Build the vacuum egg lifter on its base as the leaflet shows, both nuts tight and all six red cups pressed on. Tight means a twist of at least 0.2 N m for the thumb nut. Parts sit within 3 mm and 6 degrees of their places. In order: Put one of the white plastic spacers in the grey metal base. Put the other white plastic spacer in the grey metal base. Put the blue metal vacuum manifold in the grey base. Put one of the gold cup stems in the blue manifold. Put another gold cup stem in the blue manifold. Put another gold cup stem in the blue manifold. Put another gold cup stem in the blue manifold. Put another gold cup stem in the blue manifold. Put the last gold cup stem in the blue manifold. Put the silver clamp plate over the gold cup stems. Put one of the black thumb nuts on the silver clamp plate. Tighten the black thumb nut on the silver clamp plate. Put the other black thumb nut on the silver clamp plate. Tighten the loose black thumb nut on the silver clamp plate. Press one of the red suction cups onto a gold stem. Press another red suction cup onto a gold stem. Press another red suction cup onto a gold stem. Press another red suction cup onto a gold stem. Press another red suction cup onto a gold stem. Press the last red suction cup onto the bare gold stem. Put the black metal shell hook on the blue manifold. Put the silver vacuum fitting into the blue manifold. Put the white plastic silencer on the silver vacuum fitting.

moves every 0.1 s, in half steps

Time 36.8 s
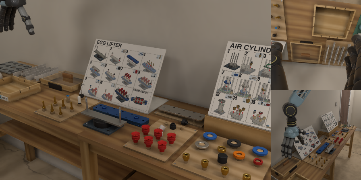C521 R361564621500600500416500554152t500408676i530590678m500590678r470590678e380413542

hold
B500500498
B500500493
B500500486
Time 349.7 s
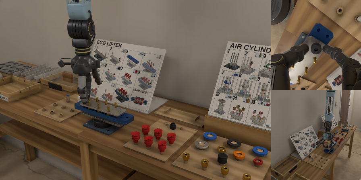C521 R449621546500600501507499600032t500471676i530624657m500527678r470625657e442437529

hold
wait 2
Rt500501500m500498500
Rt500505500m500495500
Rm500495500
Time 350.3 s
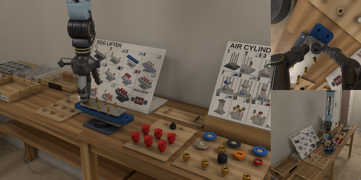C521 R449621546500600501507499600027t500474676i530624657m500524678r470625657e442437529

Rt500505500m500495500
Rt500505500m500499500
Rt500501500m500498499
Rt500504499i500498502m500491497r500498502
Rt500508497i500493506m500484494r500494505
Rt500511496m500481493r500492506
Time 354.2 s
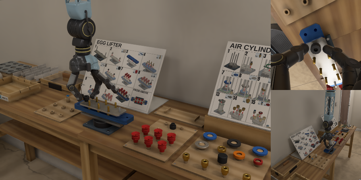C521 R449620546500600500587500549032t500471676i530619662m500527678r470621660e439437530

R500500497500440500500
R500500500500434500500i500504497r500502498
R500500500500432500500
R500500500500432500500r500501499
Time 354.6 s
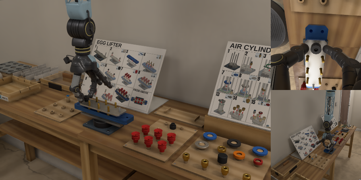C521 R448620546500600500553500585032t500471676i530624657m500527678r470621660e441437530

R501500499500436500500r500504496
R501500499500440500500
R500500500500450500500
R500500500500462500500r500503498
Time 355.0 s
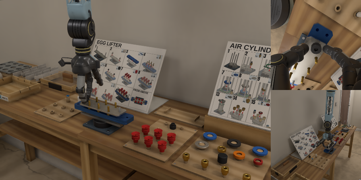C521 R449620546500600500514500599032t500471676i530625657m500527678r470622659e442437529

R500500500500476500500
hold
hold
Rt500502500m500498500
Rt500505500m500495500
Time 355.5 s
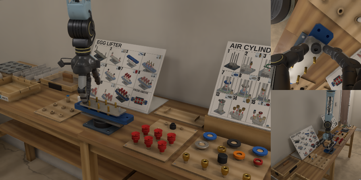C521 R449620546500600500507500600032t500472676i530625657m500526678r470624657e442437529

Rt500505500
Rt500505500m500495500
Rt500505500m500495500
Rt500505500m500500499
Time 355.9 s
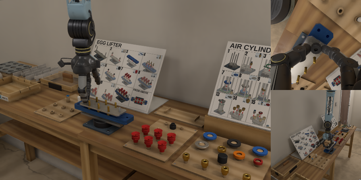C521 R449620546500600500507500600022t500478676i530625657m500523678r470625657e442437529

Rt500503499m500495498r500499501
Rt500506497i500497503m500488496r500494505
Rt500510495i500493506m500481493r500493506
Ri500491508r500492506
Rt500511496i500492506r500492506
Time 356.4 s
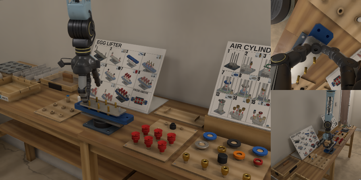C521 R449621546500600500507500600019t500478675i530617663m500520678r470616663e442437529

R500498500500508500500i500491506r500492506
R500498500500520500500i500494504r500492505
R500498500500532500500i500499501r500492505
R500498500500540500500r500492505
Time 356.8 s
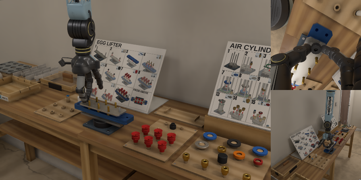C521 R449621546500600500524500597019t500478675i530606672m500520678r470607670e442437529

R500500500500546500500i500503498r500492505
R500500500500548500500r500492504
R500498500500550500500
R500500500500550500500r500495502
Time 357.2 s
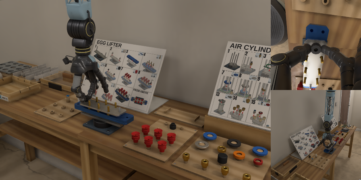C521 R449621546500600500557500582019t500478675i530606672m500520677r470598675e441437530

R501500499500550500500
R501500499500548500500
R501500499500548500500
R501498499500546500500
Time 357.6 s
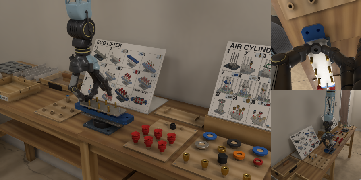C521 R449621546500600500583500556019t500478675i530606672m500520677r470596676e440437530

R501498499500540500500
R501500499500534500500
R501498499500526500500
R501498499500518500500
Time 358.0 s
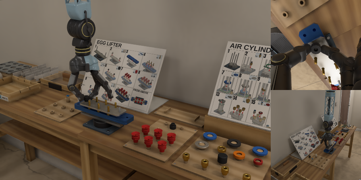C521 R449621546500600500593500536019t500478676i530606672m500520677r470596676e439437530

R501498499500510500500
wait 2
Rt500509497i500502499m500487496
Rt500503499i500501500m500496499
Rt500499500m500501500
Ri500499501
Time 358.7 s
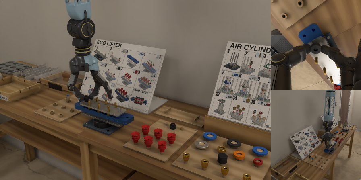C521 R449621546500600500595500533022t500476676i530606672m500521678r470596676e439437530

Rm500501500
R500500500t500499500
Rt500497500m500503500
Rt500496500m500504500
Rm500503500
Ri500510493m500502500r500514493
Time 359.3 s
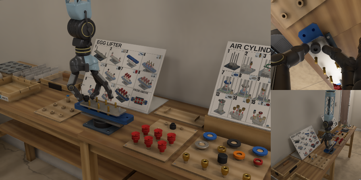C521 R449621546500600500594500533029t500472676i530605672m500525678r470596676e439437530

R500500500500498500500i500514490r500520489
R500500500500488500500t500499500i500513490m500501500r500519488
R500500500500476500500r500513490
R500500500500458500500i500507494r500510492
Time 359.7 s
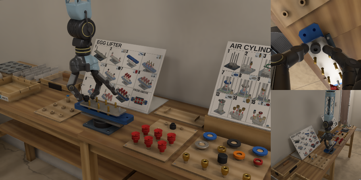C521 R449621546500600500591500541032t500471676i530619662m500526678r470617663e439437530

R500500500500444500500r500507494
R500500500500436500500
R501500499500432500500
R501500499500432500500i500501499r500501499
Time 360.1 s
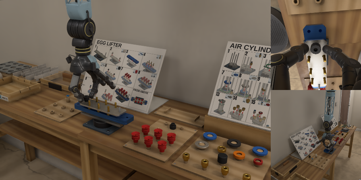C521 R449621546500600500563500578032t500471676i530624658m500526678r470624658e440437530

R501498499500432500500
R500498500500438500500
R500500500500444500500
R499500499500456500500
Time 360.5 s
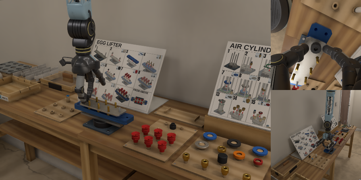C521 R449621546500600500521499598032t500471676i530623658m500526678r470624657e442437529

R499500499500468500500
R500500500500484500500
hold
hold
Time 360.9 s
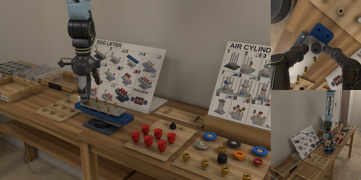C521 R449621546500600501506499600032t500471676i530623658m500526678r470624657e442437529

hold
Rt500504500m500497500
Rt500505500m500495500
Rt500505500
Rt500505500m500495500
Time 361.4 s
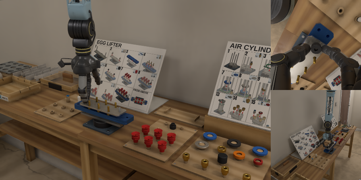C521 R449621546500600501506499600023t500476676i530623658m500522678r470624657e442437529

Rt500505500m500500499
Rt500502499m500497499
Rt500506498i500499501m500490497r500497503
Rt500509496i500495504m500483494r500493506
R500500500500504500500t500511496i500491507m500482494r500493506
R500498500500512500500t500511496i500492506m500482494r500492506
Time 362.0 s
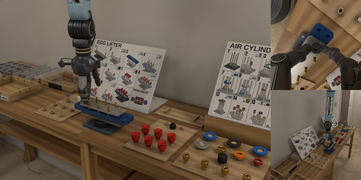C521 R449621546500600500508500600020t500478676i530618663m500521678r470619662e442437529

R499498501500524500500t500511496i500492506r500492506
R500498500500536500500i500492505r500492506
R500498500500544500500i500492505r500492505
R500500500500548500500i500492505r500492505
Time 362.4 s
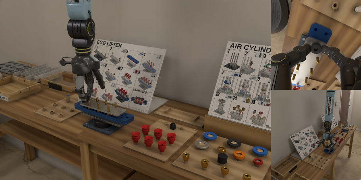C521 R449621546500600500532500595019t500478676i530608670m500520678r470609669e442437529

R499500501500550500500i500492505r500492504
R499498501500550500500i500492504r500492504
R500498500500548500500
R500500500500548500500i500497501r500493503
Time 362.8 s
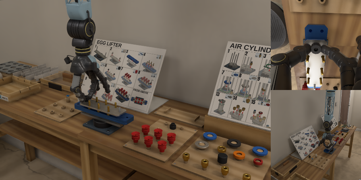C521 R449621546500600500564500577019t500478676i530598675m500520678r470600674e440437530

R500500500500550500500i500496501
R500498500500548500500
R500500500500544500500
R500500500500536500500
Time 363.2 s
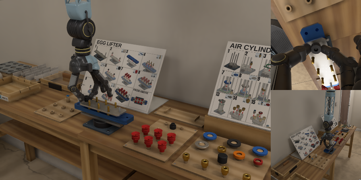C521 R449621546500600500587500550019t500478676i530594676m500520678r470595676e439437530

R501498501500530500500
R501498501500524500500
R501498501500514500500
R500498500500506500500
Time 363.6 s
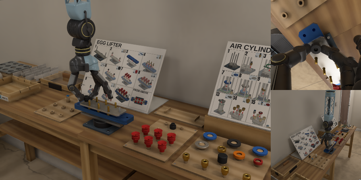C521 R449621546500600500594500534019t500477676i530594676m500520678r470595676e438437531

hold
Rt500510497m500486495
Rt500506498i500500501m500492497
Rt500503499m500496499
Rt500501500i500499500m500499500
Rt500500499m500500499
Rt500500499i500500499m500500499
Rt500499500m500501500
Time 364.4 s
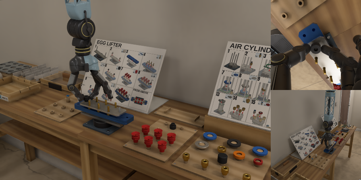C521 R449621546500600500594500533023t500475676i530594676m500522678r470595676e438437531

Rt500499500i500503499m500501500r500502499
Rt500495500i500506498m500505500r500505498
Rt500495500i500517491r500517491
Rt500497500i500520488r500520488
Ri500519487r500518488
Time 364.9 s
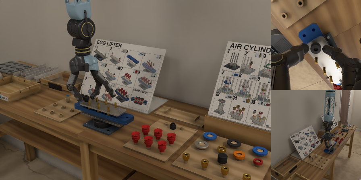C521 R449621546500600500594500533032t500471676i530609668m500526678r470610668e438437531

R500500500500494500500i500514490r500513490
R500500500500482500500r500509493
R500500500500466500500i500505496
R500500500500450500500r500503498
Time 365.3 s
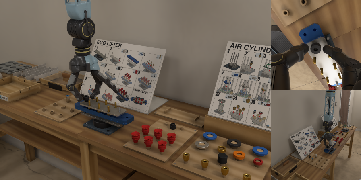C521 R449621546501600500589500545033t500471676i530623658m500527678r470624658e439437530

R500500500500440500500
R501500499500434500500
R501500499500432500500
R501498499500432500500
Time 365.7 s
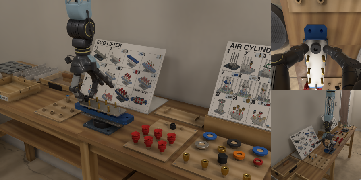C521 R449621546501600500558499582033t500471676i530624657m500527678r470625657e440437530

R500498500499436501500
R500500500499440501500
R500500500500450500500
R500500500500462500500
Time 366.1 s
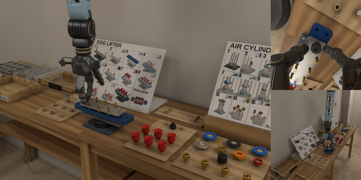C521 R449621546500600500517500599033t500471676i530624657m500527678r470625657e442437529

R500500500500476500500
R500500500
hold
hold
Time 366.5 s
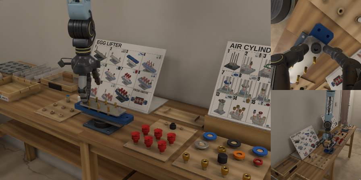C521 R449621546500600500506500600033t500471676i530624657m500527678r470625657e442437529

Rt500504500m500497500
Rt500505500m500496500
Rt500505500m500496500
Rt500505500m500496500
Rt500505500m500496500
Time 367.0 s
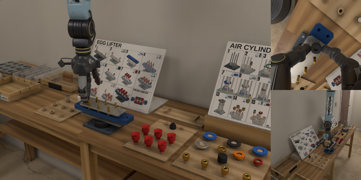C521 R449620546500600500507500600022t500477676i530624657m500523678r470625657e442437529

Rt500501500m500499500
Rt500504498i500498502m500494498r500499501
Rt500508496i500493506m500487495r500495504
Rt500511495i500493506m500482493r500491507
Rt500511496i500492506m500483494
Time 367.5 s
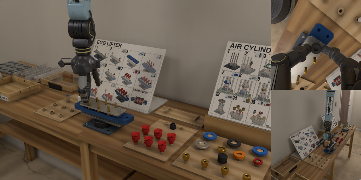C521 R449621546500600500506500600019t500478675i530618662m500521677r470618663e442437529

R500498500500504500500i500492506r500492506
R500498500500512500500i500492506r500492505
R500498500500524500500i500492505r500492505
R500498500500536500500i500492505r500492505
